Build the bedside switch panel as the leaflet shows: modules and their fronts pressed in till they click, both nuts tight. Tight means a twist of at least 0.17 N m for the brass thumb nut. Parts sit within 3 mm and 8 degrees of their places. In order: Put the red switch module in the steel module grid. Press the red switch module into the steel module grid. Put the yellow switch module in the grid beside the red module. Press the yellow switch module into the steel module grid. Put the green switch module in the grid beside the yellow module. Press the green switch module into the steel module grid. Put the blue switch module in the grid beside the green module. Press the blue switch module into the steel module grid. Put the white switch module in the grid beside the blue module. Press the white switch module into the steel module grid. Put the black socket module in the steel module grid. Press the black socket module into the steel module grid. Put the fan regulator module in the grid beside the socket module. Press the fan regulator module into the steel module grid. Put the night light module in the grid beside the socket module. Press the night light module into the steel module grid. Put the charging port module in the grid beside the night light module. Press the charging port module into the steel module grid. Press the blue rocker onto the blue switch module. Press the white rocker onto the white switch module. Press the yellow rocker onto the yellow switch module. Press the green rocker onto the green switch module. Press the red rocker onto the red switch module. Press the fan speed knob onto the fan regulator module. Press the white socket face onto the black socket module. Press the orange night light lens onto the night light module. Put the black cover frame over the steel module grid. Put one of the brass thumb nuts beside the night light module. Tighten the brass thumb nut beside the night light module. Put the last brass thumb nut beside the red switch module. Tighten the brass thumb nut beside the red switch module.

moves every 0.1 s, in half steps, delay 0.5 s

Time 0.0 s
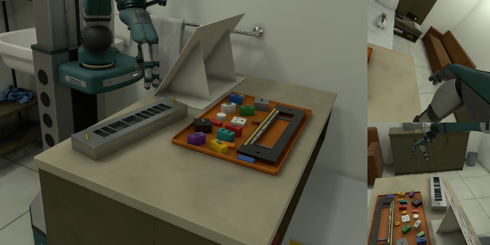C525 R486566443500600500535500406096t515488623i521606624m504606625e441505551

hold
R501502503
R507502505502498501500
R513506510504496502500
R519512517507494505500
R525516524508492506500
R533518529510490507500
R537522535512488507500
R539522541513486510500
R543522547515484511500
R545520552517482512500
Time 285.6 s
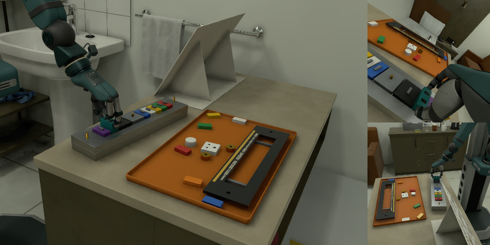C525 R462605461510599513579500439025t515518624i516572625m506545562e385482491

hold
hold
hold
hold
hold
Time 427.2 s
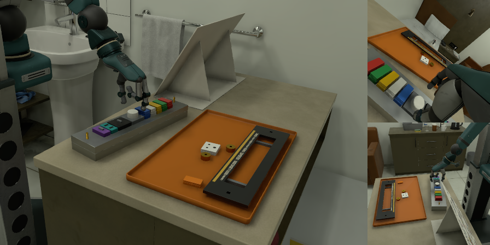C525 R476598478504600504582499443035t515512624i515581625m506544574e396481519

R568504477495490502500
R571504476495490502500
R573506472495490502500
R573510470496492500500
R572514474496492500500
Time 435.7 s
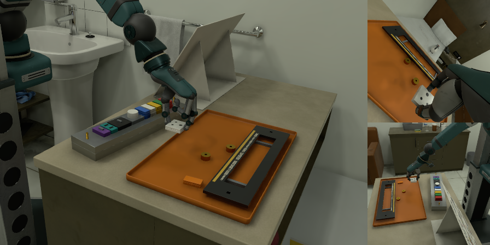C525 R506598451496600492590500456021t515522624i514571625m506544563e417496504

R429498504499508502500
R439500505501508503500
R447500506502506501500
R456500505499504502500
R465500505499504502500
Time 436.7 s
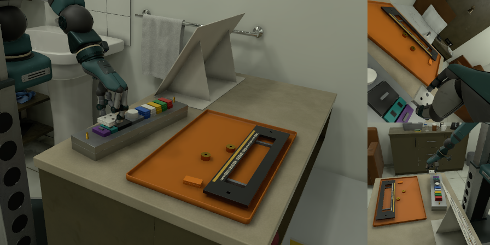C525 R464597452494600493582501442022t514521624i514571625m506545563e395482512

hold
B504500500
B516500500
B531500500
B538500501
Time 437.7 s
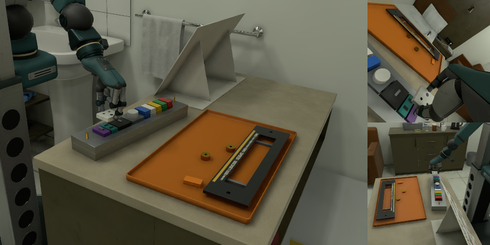C525 R464597460493599493581501441022t514521624i514571625m506545563e396481519

hold
hold
hold
R501506503
R502512505
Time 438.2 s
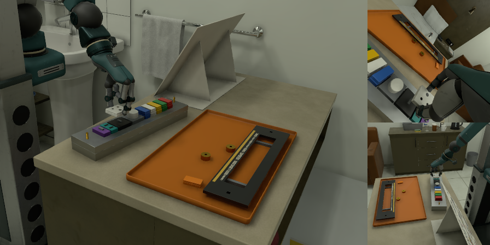C525 R467597466493599493581501441022t514521624i514571625m506545563e400481527

R502520510503502499500
R502526512
R502526512501500498500
R501518509501500498500
R499510506
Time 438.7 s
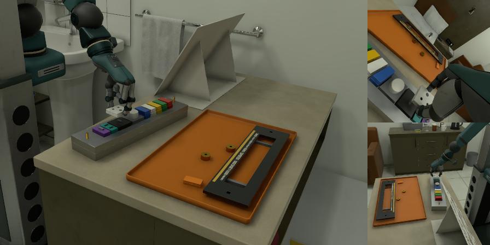C525 R467598466493600493581501441022t514521624i514571625m506545563e400481527

hold
R500500500
hold
hold
hold
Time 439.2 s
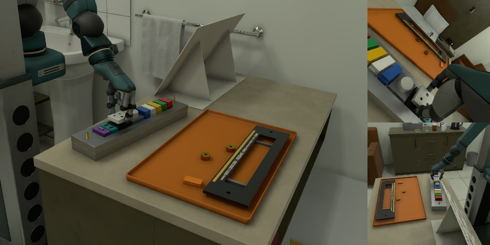C525 R468603469494600494580501440022t514521624i514571625m506545563e403483525

R501500503503502499500
R501500503503504499500
hold
Rt501525493i504477494
R500502500
R499504502
hold
R500502500
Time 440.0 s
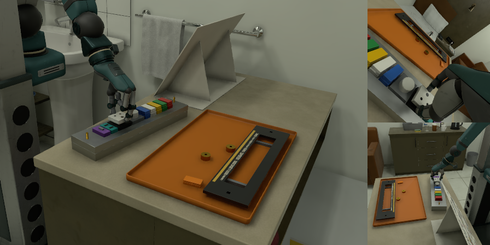C525 R468603469495600495579501439022t514521624i514571625m506545563e403483525

hold
R500502500
R500504500
hold
R500504500t504524493
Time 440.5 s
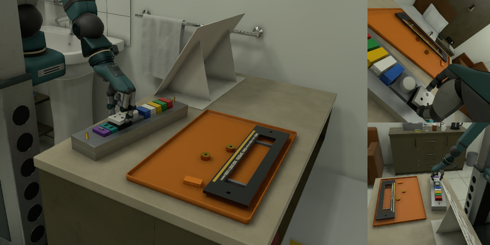C525 R468604470495600496579501439022t513522624i515572625m506545563e403483524

R500506500
R500506500
R500504500
hold
R501504498
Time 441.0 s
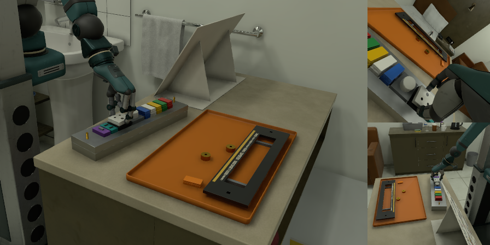C525 R468604469495600496579501439022t513522624i515572625m506545563e404483524

R501506498
R500500500
hold
hold
Rt504524493
hold
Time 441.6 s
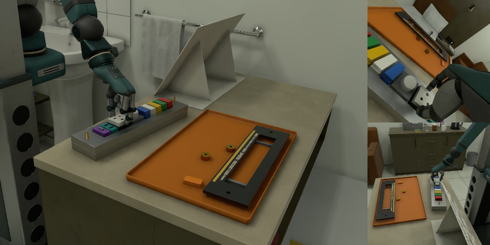C525 R468605469495600495579501439022t514521624i515571625m506545563e404484524

hold
Rt504521495i502481495
Rt502509499i501492499
R500500500t500499500i500501500
Rt500497500i500503500
Rt500496500i500504500
Rt501493500i500507500m500499504
Rt501495500m500498507
Rt501498500i500503500m500498508
R500498500m500500506
R502486501m500500504
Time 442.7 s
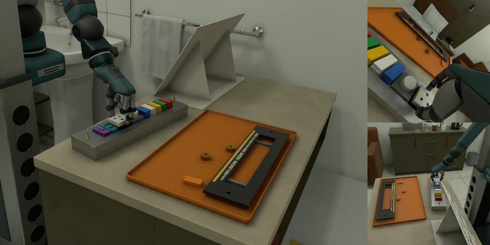C525 R468605469495600495579501439026t514519624i515574626m506545563e404483524

R502470501
R501460498
R499462497m500500501
R501474498
hold
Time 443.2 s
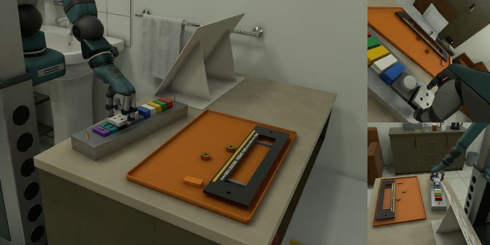C525 R468605469495600496579502439033t515514624i515580626m506543572e404483524

hold
hold
B498500500
B489500500
B475500500
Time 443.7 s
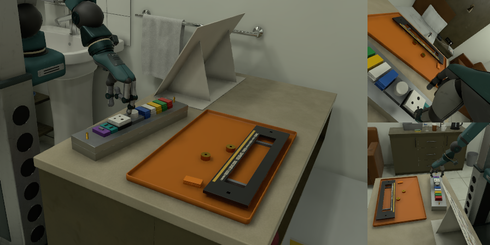C525 R468597469495600495579501439032t515514624i515580626m506543574e400481528

R497500497 B461500499
B450500499
B443500499
B439500500
B439500500
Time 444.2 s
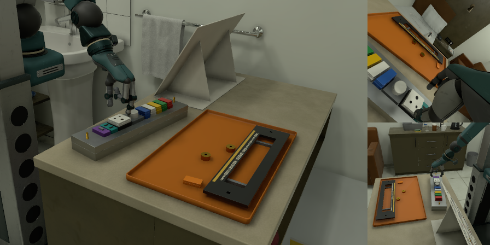C525 R467597467495600495579501439032t515514624i515580626m506543574e399481526

B443500499
B450500499
B461500500
B475500500
B489500500
